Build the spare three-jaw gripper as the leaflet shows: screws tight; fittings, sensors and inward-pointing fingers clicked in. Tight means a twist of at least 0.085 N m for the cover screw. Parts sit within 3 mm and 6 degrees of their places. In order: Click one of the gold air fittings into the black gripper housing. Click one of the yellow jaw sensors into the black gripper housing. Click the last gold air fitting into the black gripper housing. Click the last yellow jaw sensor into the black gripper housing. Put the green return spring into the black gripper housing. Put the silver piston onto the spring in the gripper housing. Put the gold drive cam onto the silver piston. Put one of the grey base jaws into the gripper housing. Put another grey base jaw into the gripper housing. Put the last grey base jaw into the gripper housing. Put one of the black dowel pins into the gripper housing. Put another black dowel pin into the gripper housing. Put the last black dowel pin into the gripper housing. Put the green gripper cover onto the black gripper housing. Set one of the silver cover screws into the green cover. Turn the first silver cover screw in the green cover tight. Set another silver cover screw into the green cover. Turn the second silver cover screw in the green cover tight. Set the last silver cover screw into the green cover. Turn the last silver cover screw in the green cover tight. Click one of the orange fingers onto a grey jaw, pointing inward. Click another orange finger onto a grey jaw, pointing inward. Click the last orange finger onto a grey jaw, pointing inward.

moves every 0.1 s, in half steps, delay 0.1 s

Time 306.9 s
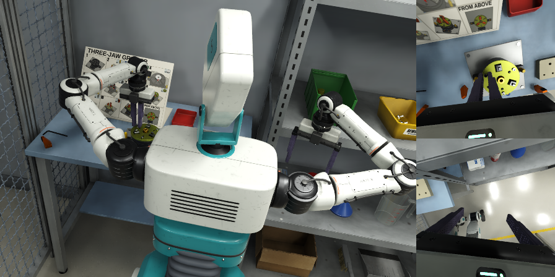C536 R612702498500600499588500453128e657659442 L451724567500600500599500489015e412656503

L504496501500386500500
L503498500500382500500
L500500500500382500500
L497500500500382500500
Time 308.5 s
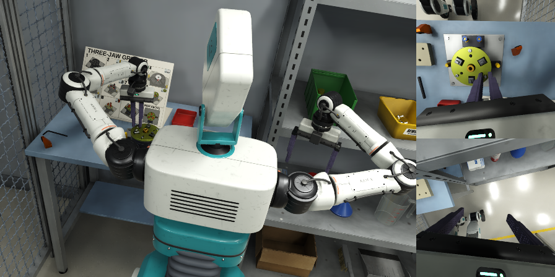C536 R612702498500600499588500453128e657659442 L453724567501600500403501475015e413649503

L500500500500420500500
L500500500500456500500
L500500500500482500500
hold
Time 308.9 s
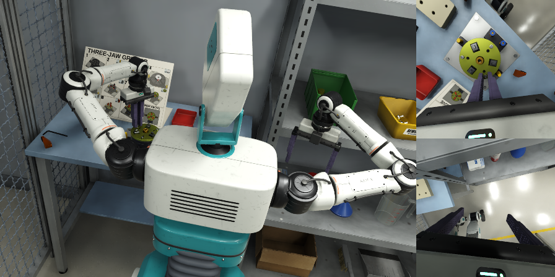C536 R612702498500600499588500453128e657659442 L453724567501600501428501431008e413649503

hold
hold
hold
L500500500500548500500e502498501
L500500500500594500500
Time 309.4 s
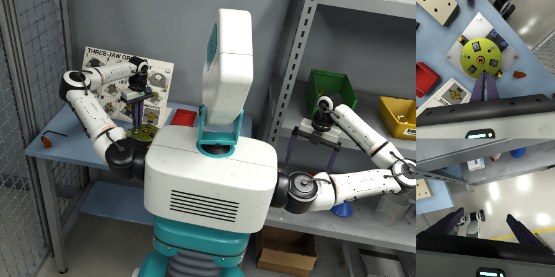C536 R612702498500600499588500453128e657659442 L453724567501600501419501441007e413649503

L500500500500612500500
L500500500500614500500
L500500500500614500500e498502499
L500500500500614500500
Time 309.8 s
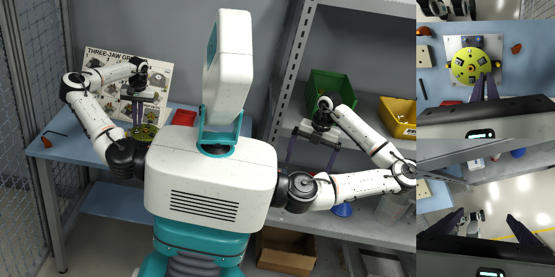C536 R612702498500600499588500453128e657659442 L453724567501600500402501522007e413650503

L500500500500614500500
L500500500500614500500
L500500500500614500500
L500500500500612500500e498502499
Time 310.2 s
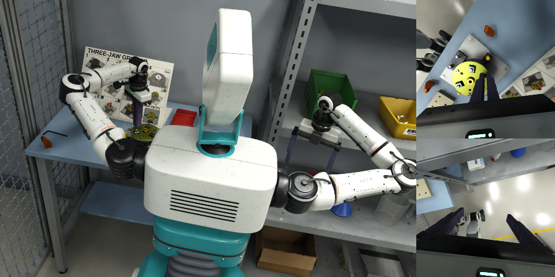C536 R612702498500600499588500453128e657659442 L453724566500600500453501588007e413652503

L500500500500612500500
L500502500500614500500
L500502500500614500500
L500502500500614500500
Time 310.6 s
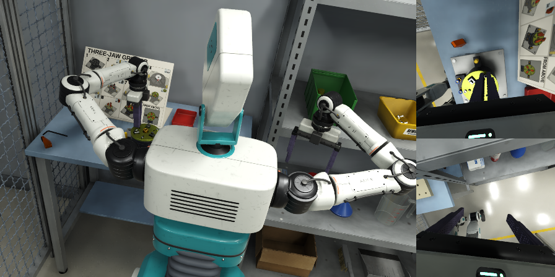C536 R612702498500600499588500453128e657659442 L452724566500600500536500593007e412654503

L500502500500614500500e500500500
L500502500500614500500
L500502500500614500500
L500502500500614500500
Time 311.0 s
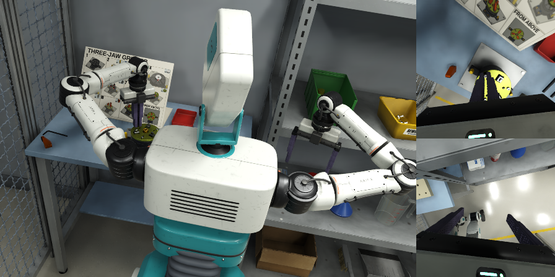C536 R612702498500600499588500453128e657659442 L452724567500600500594500534007e412655503

L500502500500614500500
L500502500500604500514
L500502500500554500508
L500500500500496500500e500492497
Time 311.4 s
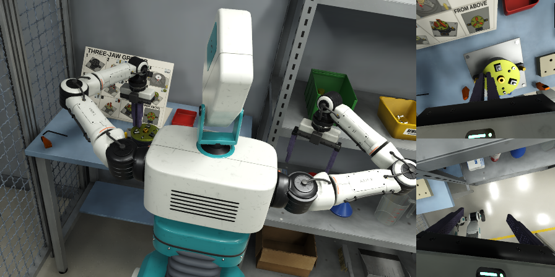C536 R612702498500600499588500453128e657659442 L452724567500600500595500468018e412656504

L500502500500440500500
L502498501500400500500
L500500500500384500500
L500500500500382500500
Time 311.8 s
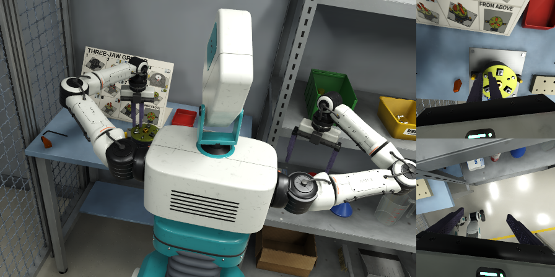C536 R612702498500600499588500453128e657659442 L452724567500600500595501530015e412655503

L500500500500382500500e501490498
L500500500500384500500
L500498500500384500500
L499500502500382500500
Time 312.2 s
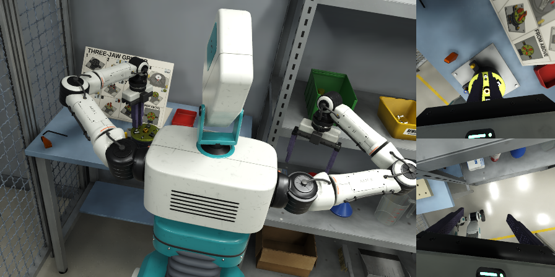C536 R612702498500600499588500453128e657659442 L452724566500600499538501593015e413654503

L499500502500382500500e501490498
L500500500500382500500
L501500498501384498500
L498500499501384498500
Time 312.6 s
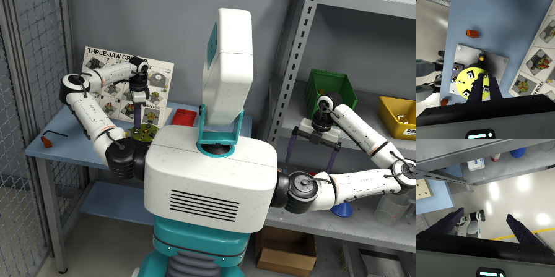C536 R612702498500600499588500453128e657659442 L453724566500600500452501588015e413652503

L498500499500382500500e501490498
L500500500500382500500
L502498501500384500500
L500500500500384500500
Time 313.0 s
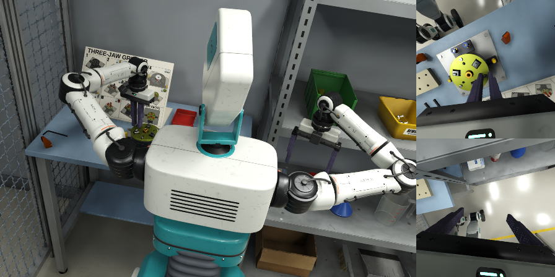C536 R612702498500600499588500453128e657659442 L453724567501600500402501519015e413651503

L500500500500382500500e504486498
L500500500500388500484
L500500500500420500500
L500502500500456500500
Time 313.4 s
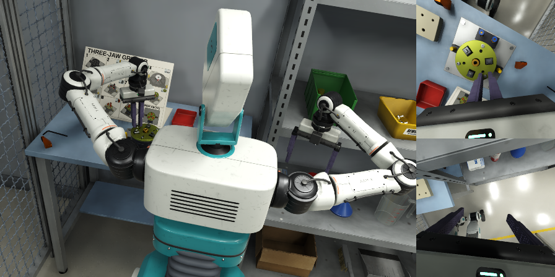C536 R612702498500600499588500453128e657659442 L453724567501600501417501445015e413649503

L500500500500482500500
hold
hold
hold
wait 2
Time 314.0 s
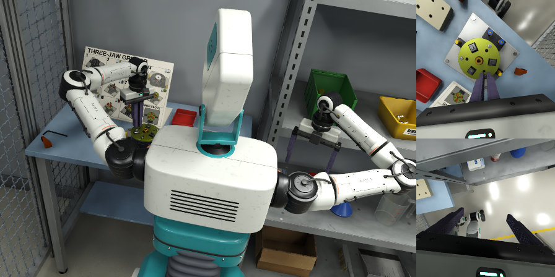C536 R612702498500600499588500453128e657659442 L453724567501600501421501438008e413649503

hold
L498498499
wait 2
L500498497500548500500
L500498497500598500500
L500498497499618502500
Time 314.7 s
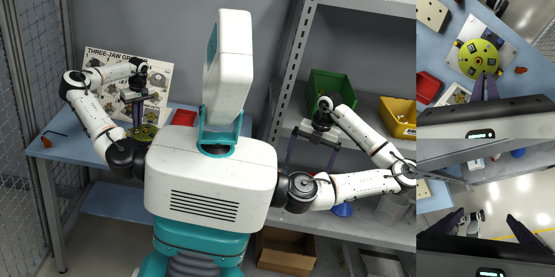C536 R612702498500600499588500453128e657659442 L453724567501600501409501459008e413650503

L500498497499620502500e498504499
L498498499500620500500
L498498499500620500500
L498498499500620500500
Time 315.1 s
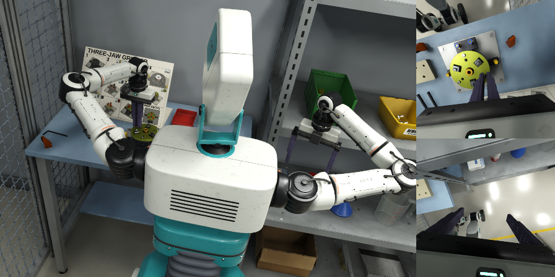C536 R612702498500600499588500453128e657659442 L453724567501600500411501546008e413652503

L498498499500620500500e500500500
L498498499500620500500
L498500499499620502500
L498500499502620501500
